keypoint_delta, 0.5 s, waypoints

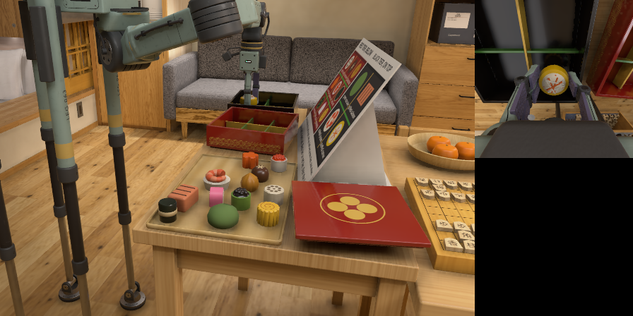R 43 310 1263, -1 100 0, -21 0 -98, 50. Base. Camera 1133, 1 37 93, 100 -2 0

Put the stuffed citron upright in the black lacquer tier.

R499519499499501495501501504 B500500500
